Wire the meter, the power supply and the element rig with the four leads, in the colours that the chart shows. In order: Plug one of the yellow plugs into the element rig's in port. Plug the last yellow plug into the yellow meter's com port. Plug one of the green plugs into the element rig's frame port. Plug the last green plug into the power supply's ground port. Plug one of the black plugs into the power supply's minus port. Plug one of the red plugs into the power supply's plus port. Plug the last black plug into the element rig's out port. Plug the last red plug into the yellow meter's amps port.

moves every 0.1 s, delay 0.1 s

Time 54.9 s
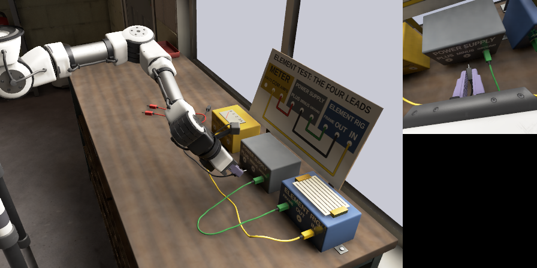C533 R532661448558577527542500409012e459591510

hold
hold
hold
hold
R503500501
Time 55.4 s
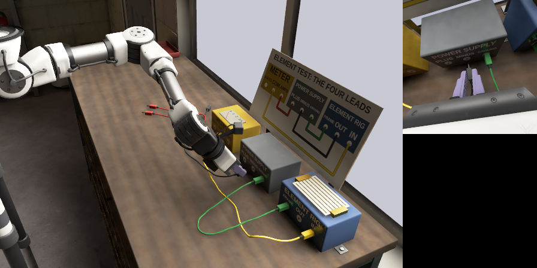C533 R533661448558577527542500409012e459591510

R505500502
R505500503
R505500503
R504500503
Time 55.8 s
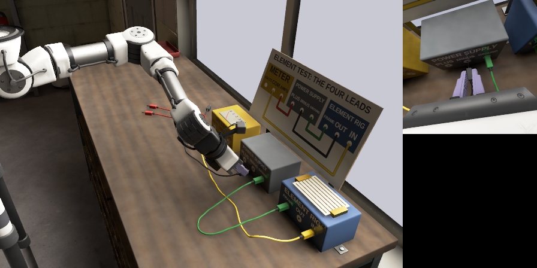C533 R535661449558577527542500409012e459591510

R504500502
R504499502
R504499501
R504500501
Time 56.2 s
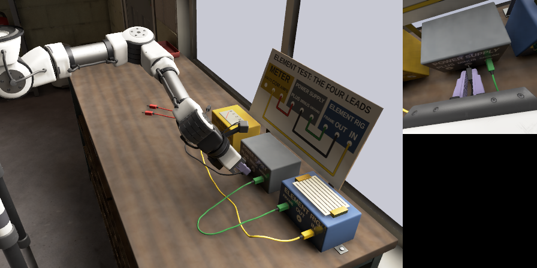C533 R536661450558577527542500409012e459591510

R504500501500500499500
R504500501
hold
hold
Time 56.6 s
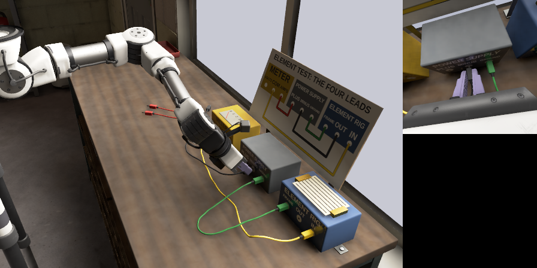C533 R537661451558577527542500409012e459592510

R505500501
R508501502
R510501503
R511501503
R509500503
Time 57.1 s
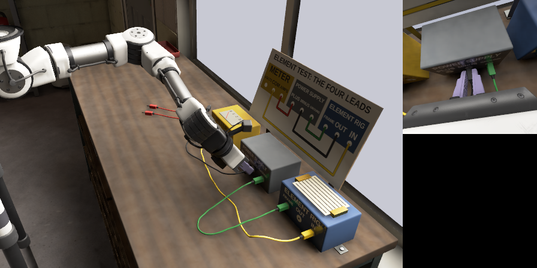C533 R538661451558577527542500409012e459592509

R509500503
R507500502
R504500501
R502500500
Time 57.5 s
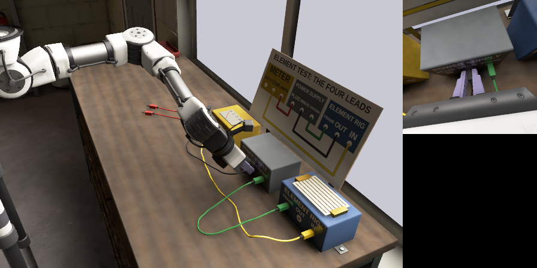C533 R539661451557578527542500409012e459592509

R501500500
R501500500
hold
hold
R501500500500500500520
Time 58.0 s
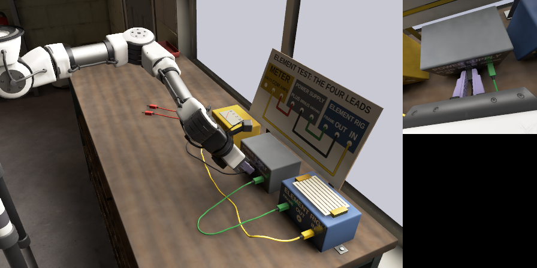C533 R539661451558577527542500409012e459592509

hold
hold
hold
hold
hold
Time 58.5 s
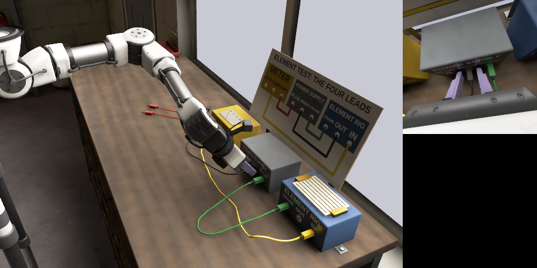C533 R539661451558577527542500409032e459592509

R495495499e499493501
R488486497
R481474503500498500504
R474465517500495500500
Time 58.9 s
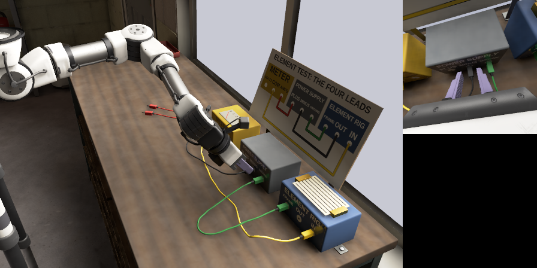C533 R536657450558577527542500409032e458589510

R470464532500488500500
R470470544500479501500e481481521
R470479550500471501500e484486517
R469485553499467501500e484491516
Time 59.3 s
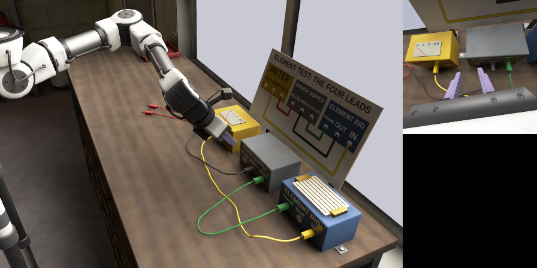C533 R523643465551577539561500421036e451581519

R469489553499464501500e485492514
R469492553499462502500e486481509
R469494552499461502500e486471505
R469496552499460501500e485479507
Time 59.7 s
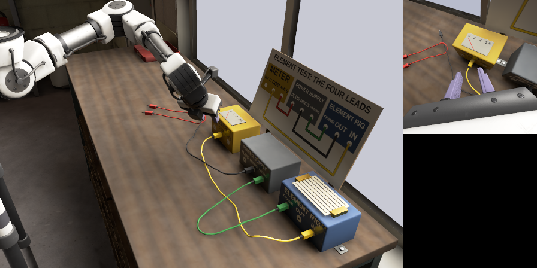C533 R510639488523579557593499463036e444575525

R469498550499460500500e484484508
R469501548499460501500e484488509
R469502546499460500500e483495512
R467503546499461500500e479503517
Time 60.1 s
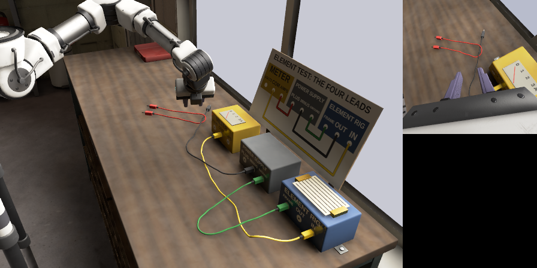C533 R496638508487580559598500521036e437567528

R467505546499462500500e478496514
R468506547499463500500e477495513
R471508546499465499500e476502515
R472513546499467499500e476511517
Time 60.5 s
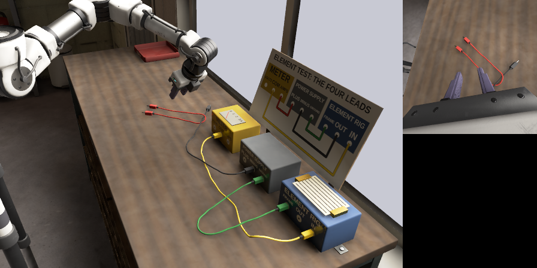C533 R482640528459581542571500570036e427566535

R472519545499472499500e477514516
R471524543500478500500e476515515
R475527538500486500500e480517513
R482528529500494500500e487515509
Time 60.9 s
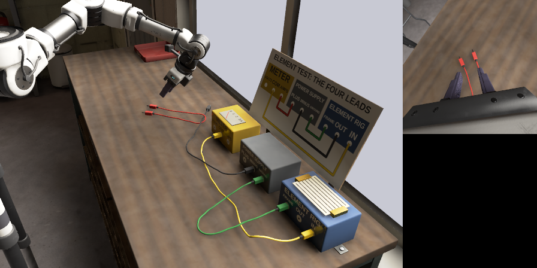C533 R470649547447582522539500592036e417572542

R488524518
R492515509
R495507503
hold
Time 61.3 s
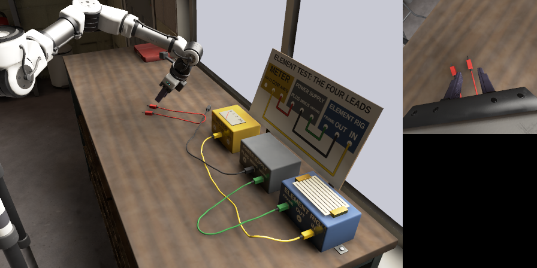C533 R465658554446582521536500593036e412577545

hold
hold
R495507503500497500500
R490514505500495500500
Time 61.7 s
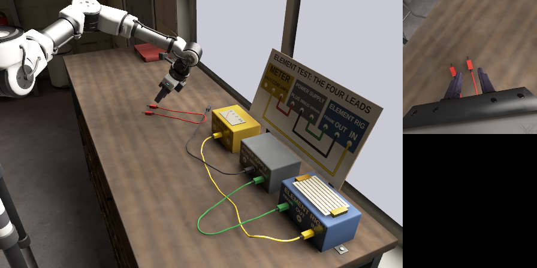C533 R465658554446582521536500593036e412577545

R487517506500495500500
R488517505500496500500
R491514503
R494509502
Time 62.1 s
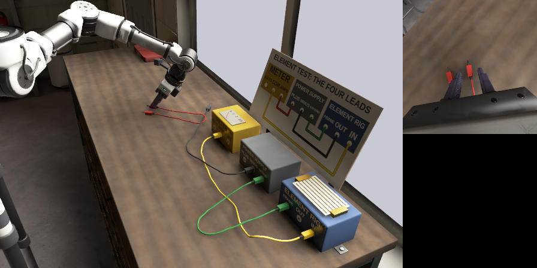C533 R459666557445582517530500595036e409581546

R496505501
R497503501
hold
hold
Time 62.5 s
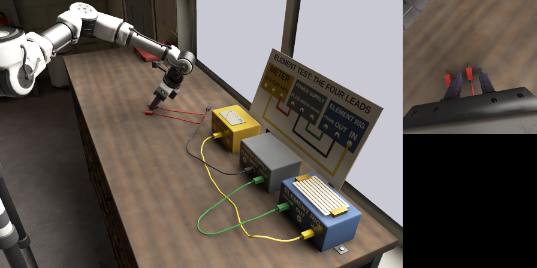C533 R458668557445582517530500595036e408583547

R500500500500500500464
hold
hold
hold
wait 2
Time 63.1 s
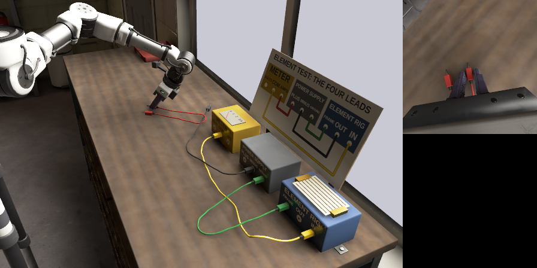C533 R458668557445582517530500595013e407583547

hold
R501495500
R501489499e499491499
R499481499e496486499
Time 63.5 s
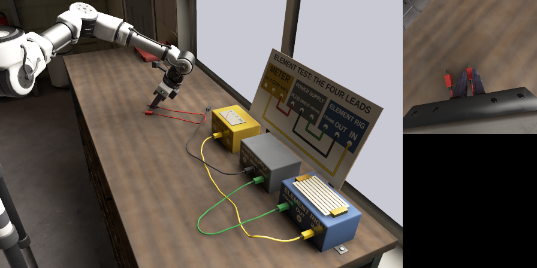C533 R458667557445582517530500595012e407583547

R498476500e495485499
R499475500e495483498
R500477500
R500486500
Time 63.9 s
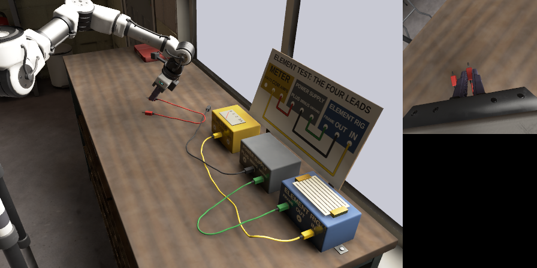C533 R457658557445582517530500595012e406576546

R500495500
R500500500500500500500
R500500500
R501499499
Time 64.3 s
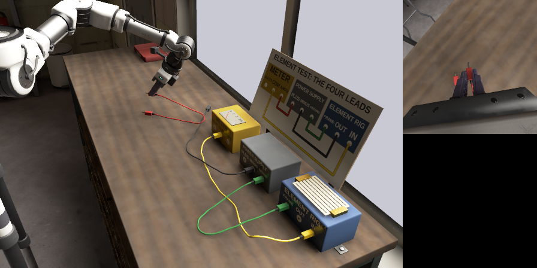C533 R458654557445582517530500595012e405574546

R505493493
R510485484
R515478472500504500500
R520475463500509500500e516485491
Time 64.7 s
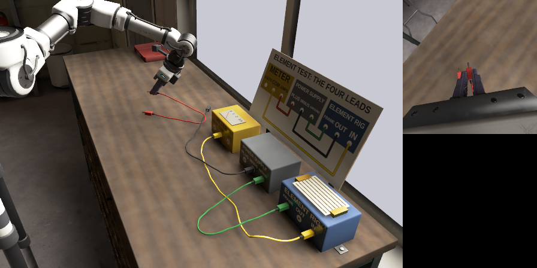C533 R460650552445582517530500595012e407573545

R525480457500518500500e523485488
R529486454500526500500e527488486
R529492455500532500500e526491486
R527494456500535500500e524492486
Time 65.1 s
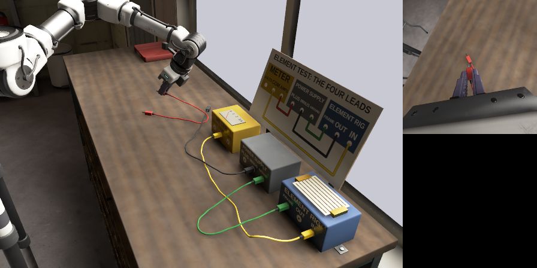C533 R472642533453582534558500581012e415567541

R526496457499537500500e522492486
R527497458499538500500e521493486
R527498460500538500500e519493486
R527500461500539500500e516495488
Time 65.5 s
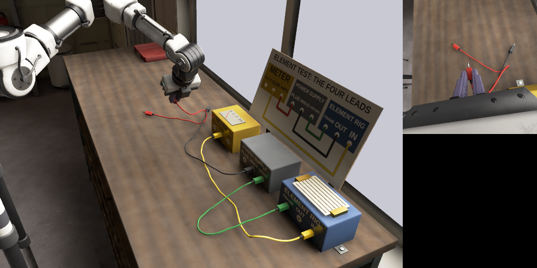C533 R482640517474582551589500545012e425563535

R527503461499539500500e514498490
R527505459499539500500e513500491
R527508458500539500500e513508494
R527509457500539499500e512519499
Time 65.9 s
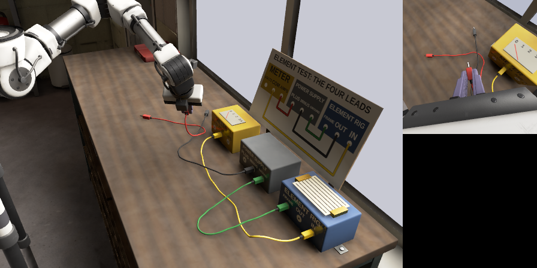C533 R495642498511582557598501480012e432562529

R527510455499538499500
R527511454499537500500
R529514453500535500500
R530518453499533499500e518513487
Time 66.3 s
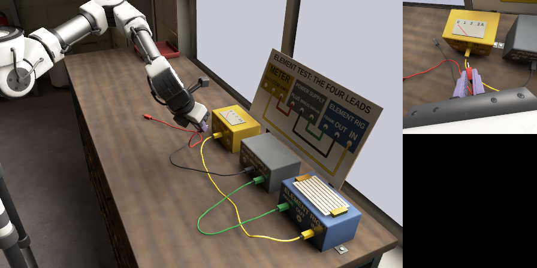C533 R507646478539582542572501431012e438569527

R531525455499527500500e521515485
R531530461499520500500
R528528473499511500500
R523521487
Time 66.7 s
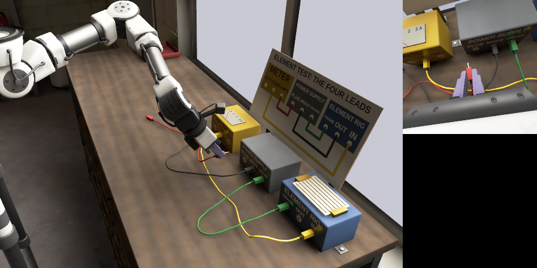C533 R520657460551582525543501410012e448576521

R517512497
R513506502
R509501503500500499500
R505500502
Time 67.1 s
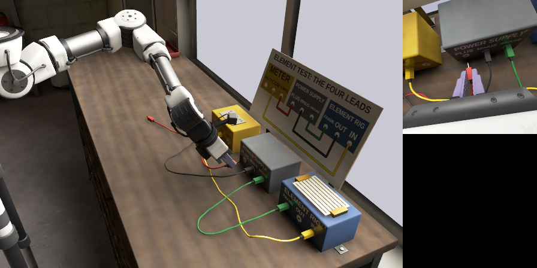C533 R527662459552582524542500409012e453581517

R502500501
hold
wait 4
R501500501
R503500502
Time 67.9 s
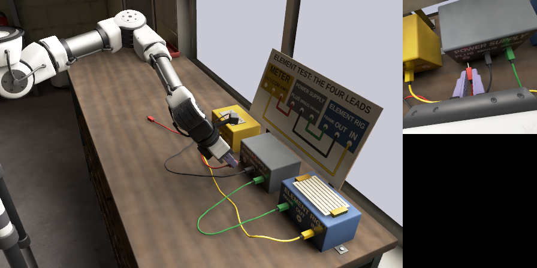C533 R528662459553582524542500409012e453581517

R504499503
R505499503
R505499502
R504500502
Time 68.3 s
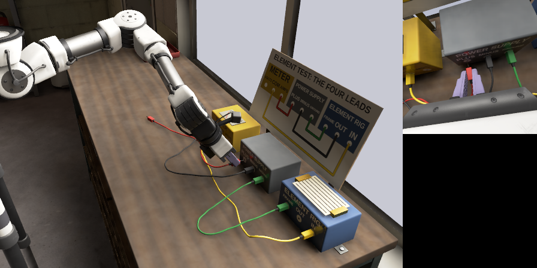C533 R530661460552582524542500409012e453581517

R503500502
R502500502
R503500501
R504500502
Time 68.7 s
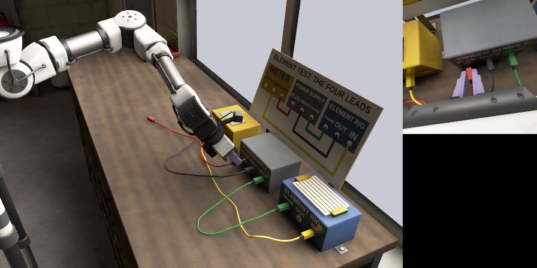C533 R531661461552582524542500409012e453582517

R505500502
hold
hold
hold
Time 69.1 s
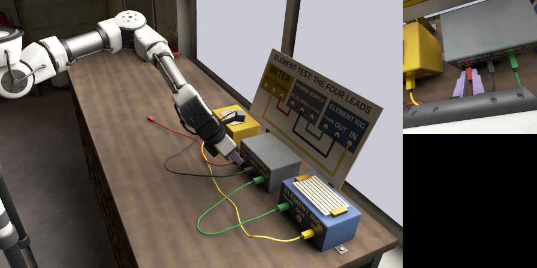C533 R532661461552582524542500409012e453582517

R504501501
R507501502
R509501503
R511501504
R509501503
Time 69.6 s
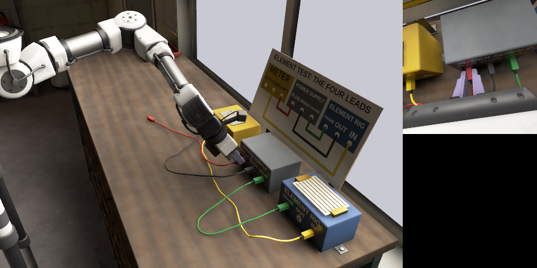C533 R533661462552582524542500409012e453582516

hold
R506501501e501497498
R503501500
R502501499
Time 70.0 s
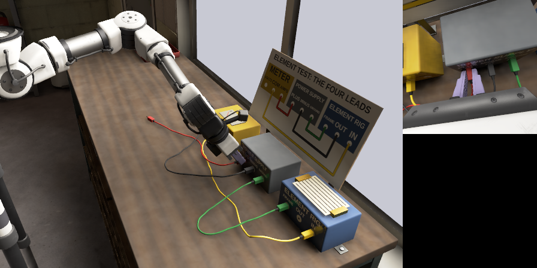C533 R534661462551582524542500409012e453582516

R500501499
hold
hold
R500500499500500500520
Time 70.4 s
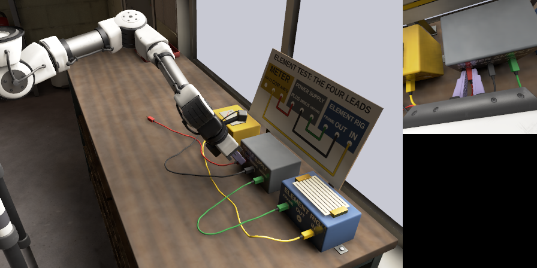C533 R534661462553582524542500409012e453581516

hold
hold
hold
hold
hold
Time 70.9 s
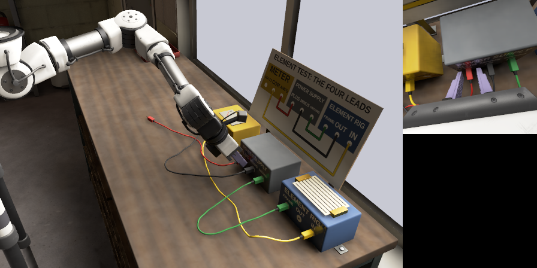C533 R534661462553582524542500409032e453581516

R499499500
R493491498
R486481497500500500492
R475472500500497500500
R466467506500493500500
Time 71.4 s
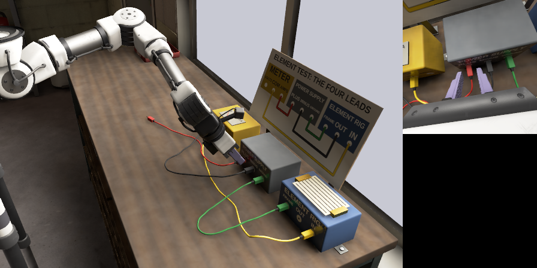C533 R531657461553582524542500409032e452579517

R460467516500487501500e480474514
R458471528500482501500e477474515
R460478540500478500500e473479518
R464484548500476500500e472496523
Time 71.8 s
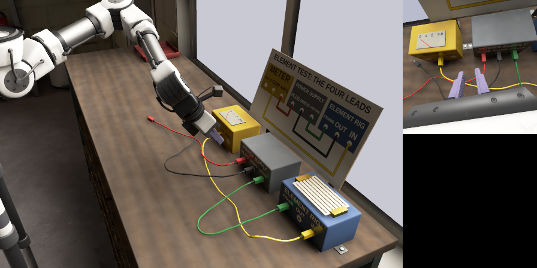C533 R514644467548582533557500418024e443568523

R470495552500475501500e474512525
R478505554500475501500
R489513554501476501500
R497519553501478501500
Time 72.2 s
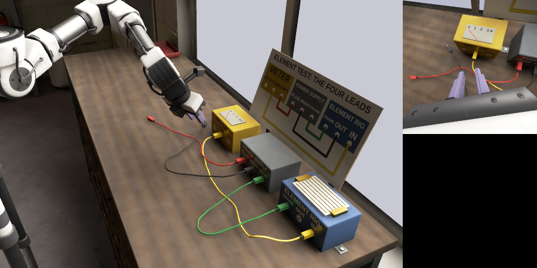C533 R501641489533582547582499443024e432570533

R505526549500481500500
R509531544500486500500
R510528534500492500500e499514504
R508522523
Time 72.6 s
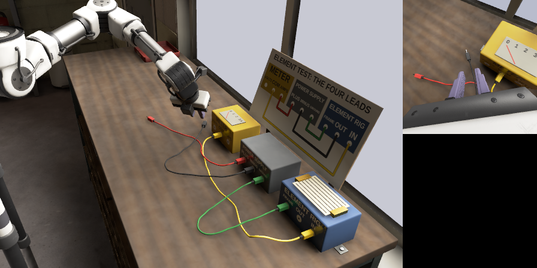C533 R502651510518582554595500468024e428577537

R505514513
R503508507
hold
R501500501
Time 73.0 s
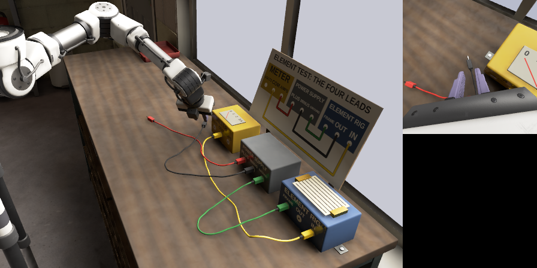C533 R505658517517582555596500470024e428580538

hold
hold
R502506505500503500500
R503513511500505500500
R503517514500504500500
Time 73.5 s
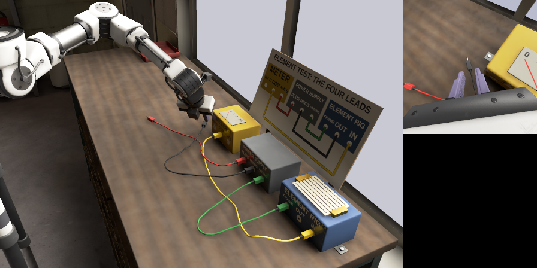C533 R505659518518582554595500468024e427581538

R504518513500503500500
R504514509
R503509506
R502506504
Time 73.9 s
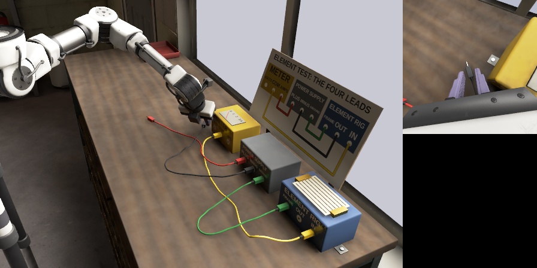C533 R507666523520582553593500464024e426584540

R502505503500500500476
R501505504
hold
R500505503501499502500
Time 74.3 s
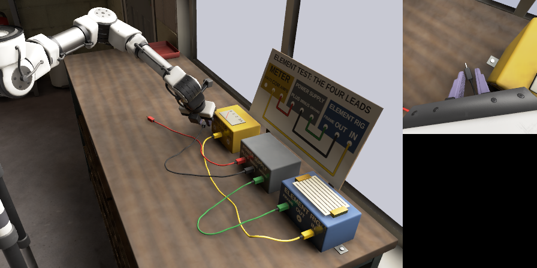C533 R508667524523582553593498463024e425585540

hold
hold
R499504503
R498500500
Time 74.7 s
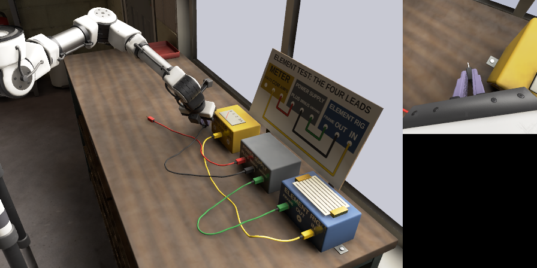C533 R508667524523582553593498462012e425585540

R497495497
R496486492e503490497
R494479488e500485498
R494477487e499485498
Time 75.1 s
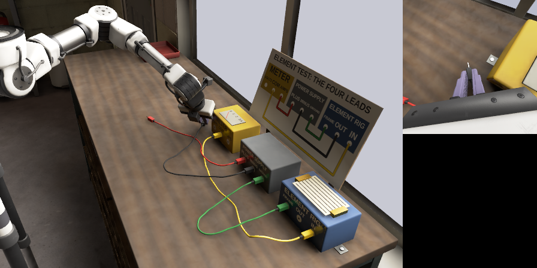C533 R506663522521582554593500464012e426583540

R496480489
R498489494
R500496498
hold
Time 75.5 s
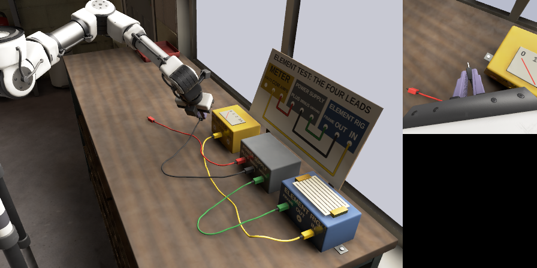C533 R505656518521582554593500464012e425578539

R500500500
R499499500
R497490497
R494479491
R487473479
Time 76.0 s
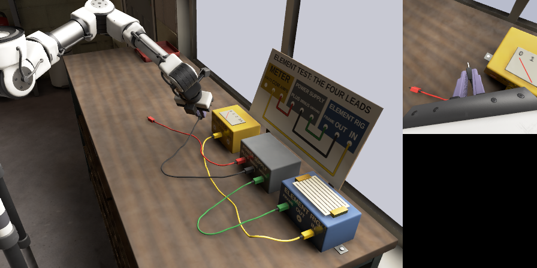C533 R504654517521582554593500464012e425577539

R481472466500501500500e501481495
R481477451500503500500e512484489
R485484440500506500500e523490483
R491490437500508501500e531495478
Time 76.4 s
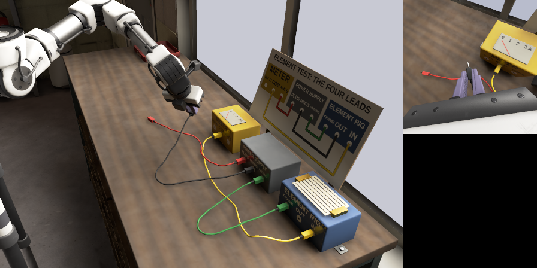C533 R497642500523582553592499460012e426570537

R496493438500509501500e534498475
R501494438500510500500e536500471
R504495438500511500500e536500468
R507498438499512500500e535502465
